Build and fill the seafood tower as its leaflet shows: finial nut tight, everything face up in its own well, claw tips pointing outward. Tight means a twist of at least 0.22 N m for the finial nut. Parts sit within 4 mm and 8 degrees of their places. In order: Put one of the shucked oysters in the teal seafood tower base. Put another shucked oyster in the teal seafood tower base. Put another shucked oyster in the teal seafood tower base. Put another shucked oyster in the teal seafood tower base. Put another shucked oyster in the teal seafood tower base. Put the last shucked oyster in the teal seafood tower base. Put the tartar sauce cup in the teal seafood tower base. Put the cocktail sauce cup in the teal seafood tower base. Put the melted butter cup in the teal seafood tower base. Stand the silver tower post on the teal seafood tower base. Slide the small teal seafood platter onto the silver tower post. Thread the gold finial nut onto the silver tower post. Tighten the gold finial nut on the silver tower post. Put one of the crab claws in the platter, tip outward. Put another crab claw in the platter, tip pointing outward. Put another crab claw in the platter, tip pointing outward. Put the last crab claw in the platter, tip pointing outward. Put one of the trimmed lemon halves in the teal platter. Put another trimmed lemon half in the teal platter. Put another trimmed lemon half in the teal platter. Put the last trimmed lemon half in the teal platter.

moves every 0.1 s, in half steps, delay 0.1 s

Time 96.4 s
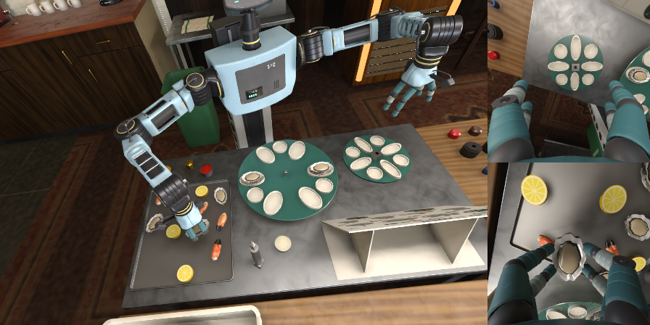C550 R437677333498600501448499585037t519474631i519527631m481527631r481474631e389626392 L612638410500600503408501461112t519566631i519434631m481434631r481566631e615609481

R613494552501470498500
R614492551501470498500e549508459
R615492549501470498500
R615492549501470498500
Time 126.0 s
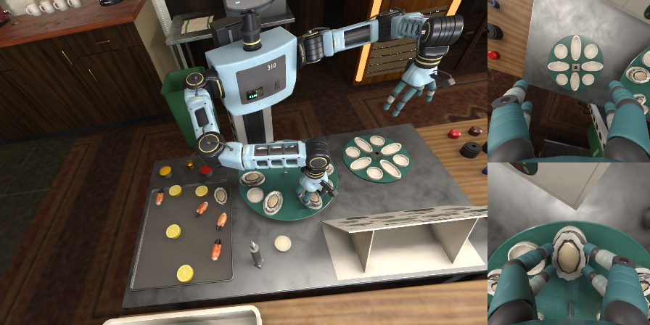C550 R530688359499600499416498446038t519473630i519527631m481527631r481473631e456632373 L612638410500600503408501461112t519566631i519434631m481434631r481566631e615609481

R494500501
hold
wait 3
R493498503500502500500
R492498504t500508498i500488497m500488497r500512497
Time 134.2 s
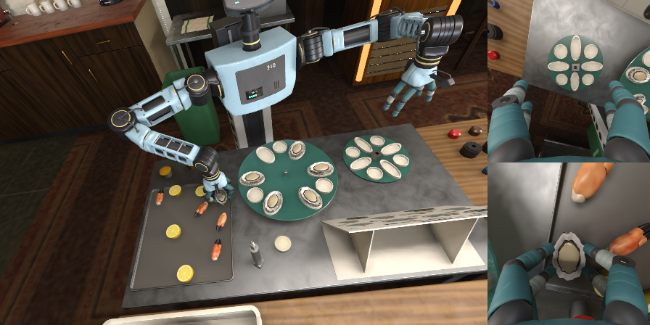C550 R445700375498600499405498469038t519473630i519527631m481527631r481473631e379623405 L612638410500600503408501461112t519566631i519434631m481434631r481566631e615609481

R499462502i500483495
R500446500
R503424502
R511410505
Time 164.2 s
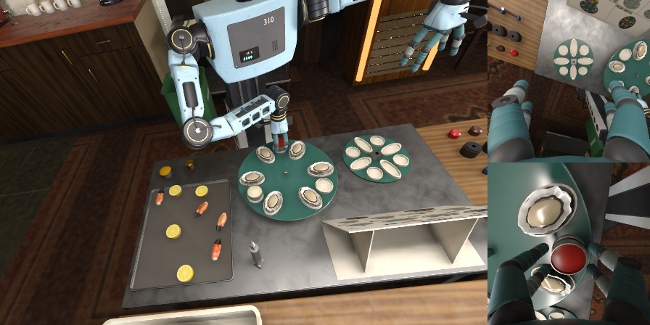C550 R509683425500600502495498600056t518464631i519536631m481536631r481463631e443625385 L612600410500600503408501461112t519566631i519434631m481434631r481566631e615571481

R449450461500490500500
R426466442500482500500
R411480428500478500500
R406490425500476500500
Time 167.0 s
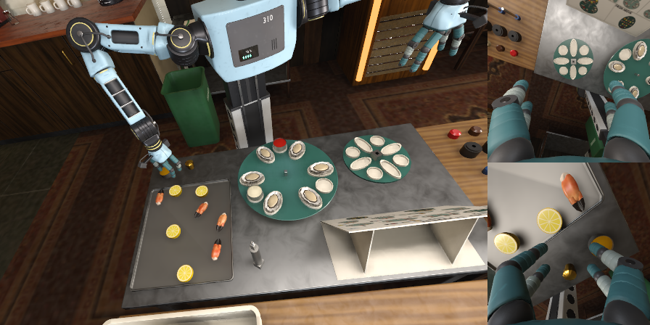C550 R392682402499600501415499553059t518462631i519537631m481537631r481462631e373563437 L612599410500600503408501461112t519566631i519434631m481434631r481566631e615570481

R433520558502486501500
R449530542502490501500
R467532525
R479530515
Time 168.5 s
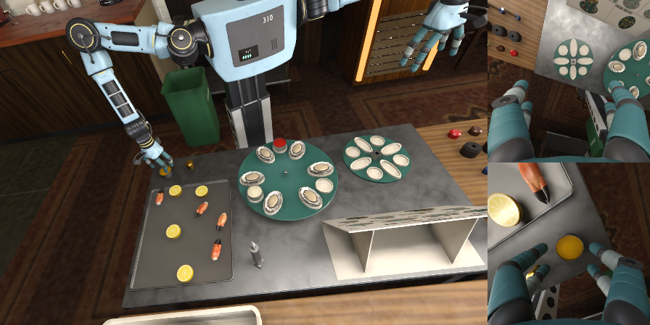C550 R380689412498600501411498546059t518462631i519537631m481537631r481462631e373562437 L612599410500600503408501461112t519566631i519434631m481434631r481566631e615570481

hold
R499508504
R499518504
R498532503
R498542503
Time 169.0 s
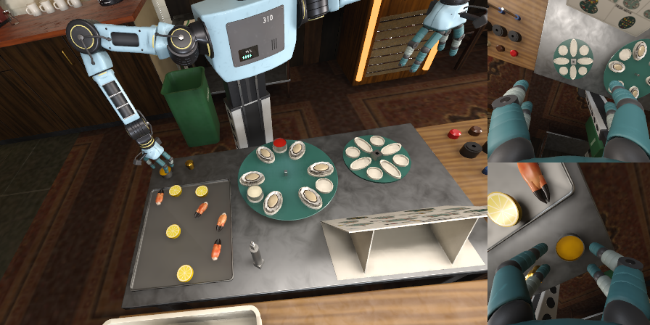C550 R380690412498600501411498546059t518462631i519537631m481537631r481462631e373563436 L612599410500600503408501461112t519566631i519434631m481434631r481566631e615570481

R498544503
R499538502
R499530502
R500520503
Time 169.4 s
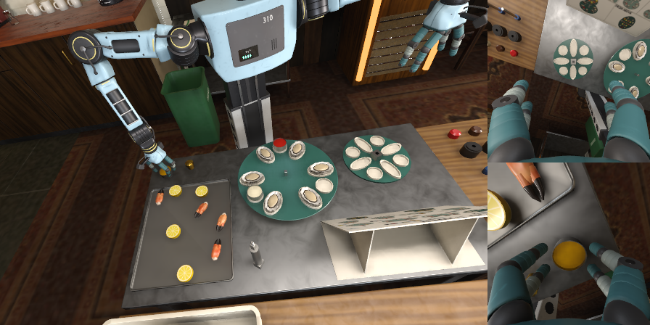C550 R380697412498600501411498546059t518462631i519537631m481537631r481462631e372569433 L612599410500600503408501461112t519566631i519434631m481434631r481566631e615570481

hold
hold
hold
R499500502t500505500i500495500m500495500r500505500
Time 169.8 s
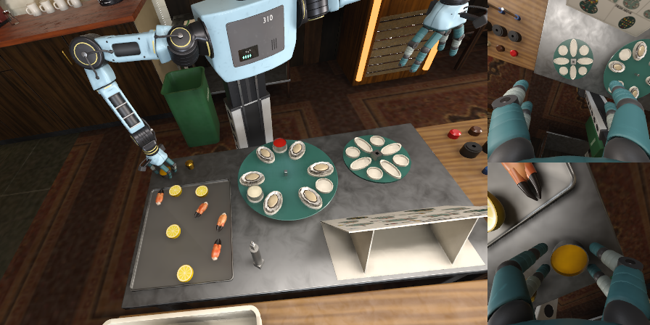C550 R380700412498600501411498546059t518462631i519537631m481537631r481462631e371571431 L612599410500600503408501461112t519566631i519434631m481434631r481566631e615570481

hold
Rt500505500i500495500r500505500
Rt500505500i500495500m500495500r500505500
Rt500505500i500495500m500495500r500505500
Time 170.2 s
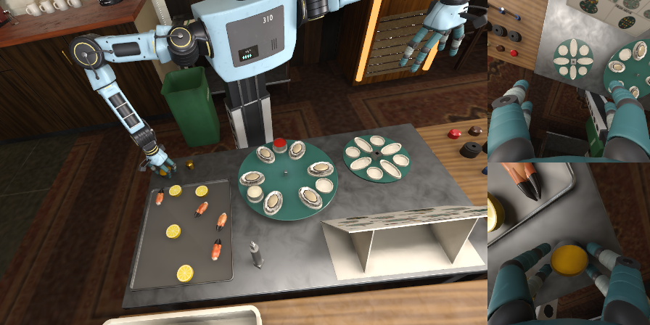C550 R380700412498600501411498546050t518467631i519533631m481533631r481467631e371571431 L612599410500600503408501461112t519566631i519434631m481434631r481566631e615570481

Rt500505500i500495500m500495500r500505500
Rt500505500i500495500m500495500r500505500
Rt500505500i500495500m500494500r500505500
Rt501500500i500500499m500499500r500505500
Rt500503499i500495499m500495499r500504499
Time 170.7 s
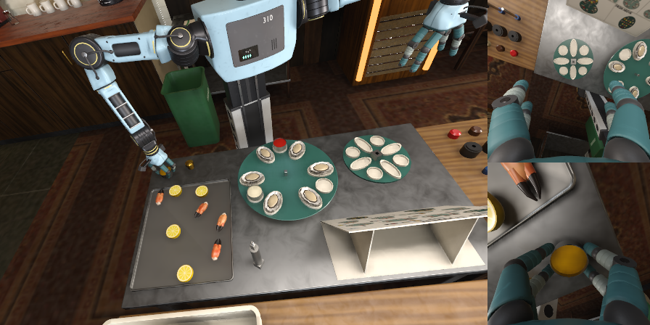C550 R380700412498600501411498546040t519472632i519529631m481529632r481472631e371571431 L612599410500600503408501461112t519566631i519434631m481434631r481566631e615570481

Rt500507498i500489497m500489497r500510497
Rt500509498i500486497m500486496r500512497
hold
Rm500488497
hold
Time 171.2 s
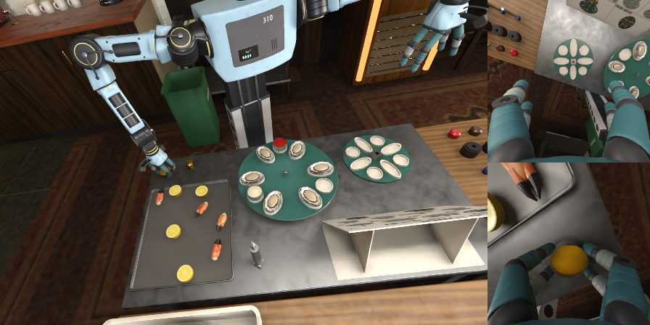C550 R380700412498600501411498546038t519473631i519527631m481527631r481473631e371571431 L612599410500600503408501461112t519566631i519434631m481434631r481566631e615570481

R500496503
R500490503
R499478504e502482518
R499462502
R503446500
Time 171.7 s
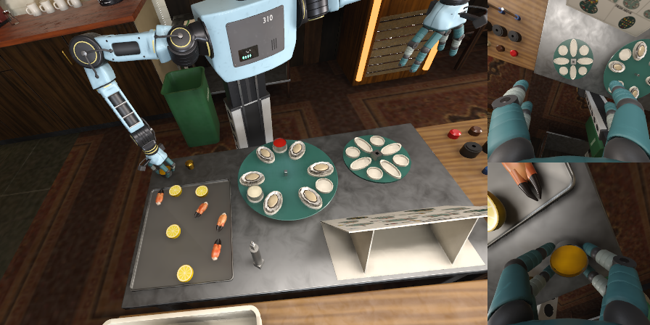C550 R380698412498600501411498546038t519473631i519527631m481527631r481473631e372570432 L612599410500600503408501461112t519566631i519434631m481434631r481566631e615570481

R509432494
R525430483t499508498i500487497m500487497r500513497
R546438471t499510497i500485496m500485496r500515496
R567452459t499511497i500483495m500483495r500516495
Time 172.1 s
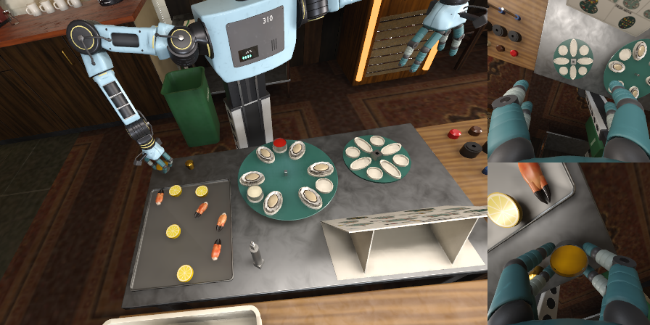C550 R381688411498600501411498546038t519474631i519527631m481527631r481473631e373562437 L612599410500600503408501461112t519566631i519434631m481434631r481566631e615570481

R578468453
R584478449e494524488
R586482449
R585482451
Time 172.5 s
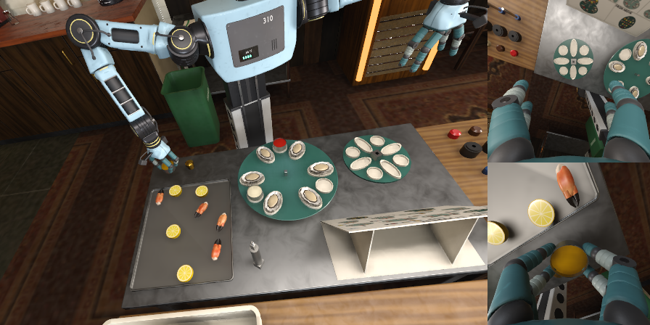C550 R393682404498600501411498546037t519474631i519527631m481527631r481474631e373562437 L612600410500600503408501461112t519566631i519434631m481434631r481566631e615570481

R587482452
R587482452
R587480452
R585480451
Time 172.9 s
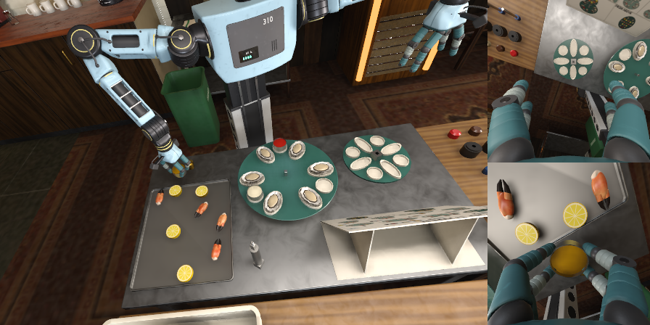C550 R408679395498600501411498546037t519474631i519527631m481527631r481474631e372568431 L612599410500600503408501461112t519566631i519434631m481434631r481566631e615571481

R585480451
R587484452
R588486457
R592488465
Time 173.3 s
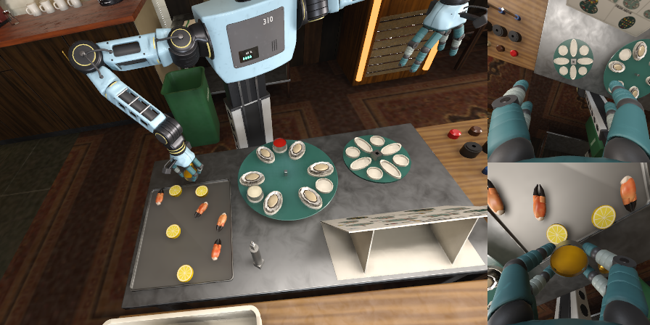C550 R422676387498600501411498546037t519474631i519527631m481527631r481474631e373576421 L612599410500600503408501461112t519566631i519434631m481434631r481566631e615571481

R598490474
R602490482498500499500
R603492488
R603494491e553546420
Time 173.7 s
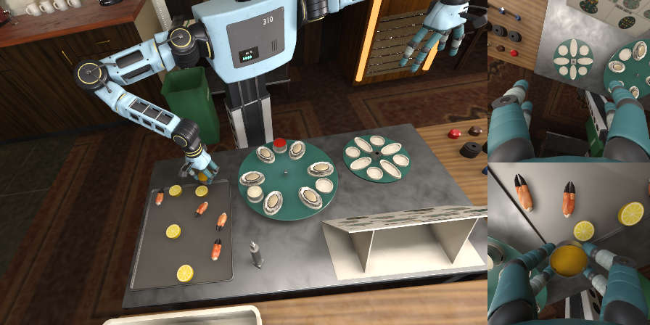C550 R438674381498600501411498546037t519474631i519527631m481527631r481474631e377584408 L612599410500600503408501461112t519566631i519434631m481434631r481566631e615571481

R602494492
R602494492
R602494492
R602496492
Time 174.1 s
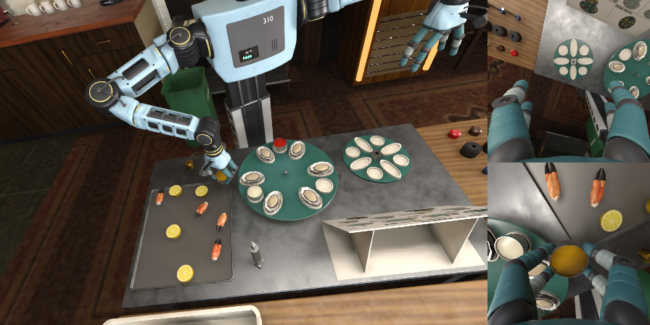C550 R456674379498600501411498546037t519474631i519527631m481527631r481474631e387592395 L612599410500600503408501461112t519566631i519434631m481434631r481566631e615570481

R601498494
R602498495
R601498497
R602496495
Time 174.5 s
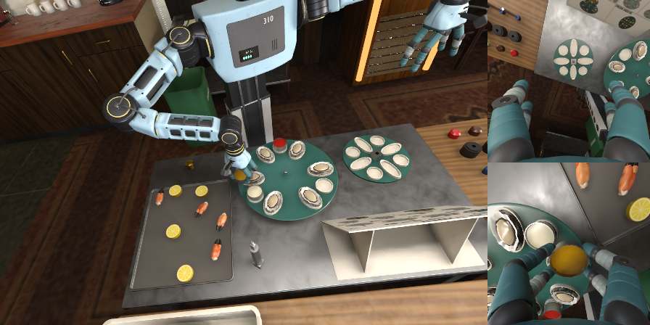C550 R473673378498600501411498546037t519474631i519527631m481527631r481474631e400599385 L612600410500600503408501461112t519566631i519434631m481434631r481566631e615570481

R602494492
R602494492
R602496492e600514471
R602498492
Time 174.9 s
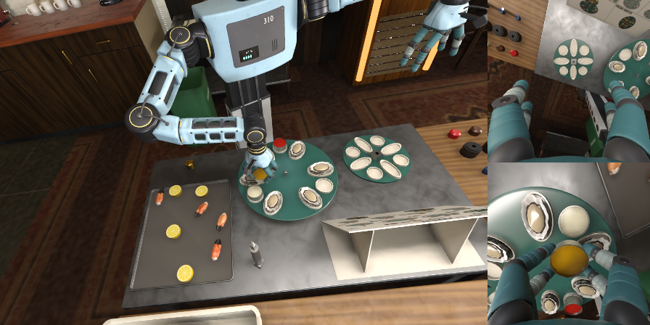C550 R493673376498600501411498546037t519474631i519527631m481527631r481474631e421605377 L612600410500600503408501461112t519566631i519434631m481434631r481566631e615570481

R602496492
R601496490
R601496490
R600498491
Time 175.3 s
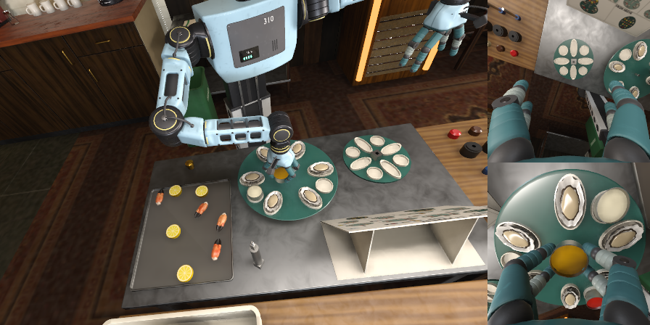C550 R508673375498600501411497546037t519474630i519527631m481527631r481474631e434606375 L612600410500600503408501461112t519566631i519434631m481434631r481566631e615570481

R599498493
R599498493
R599498490
R597504489
